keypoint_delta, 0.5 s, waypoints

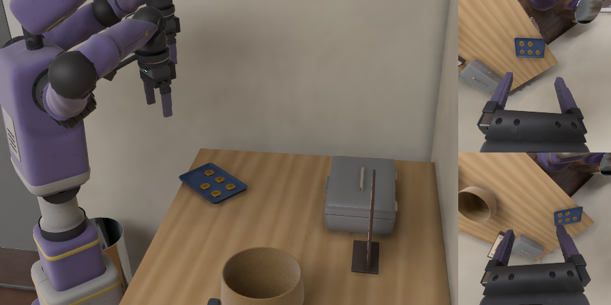R -181 558 1188, 0 100 0, -54 0 84, 68. L -188 542 1434, 0 100 0, -54 0 84, 68. Camera 950, -3 50 87, 100 6 0

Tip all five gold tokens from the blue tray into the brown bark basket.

R500514500 L500515500
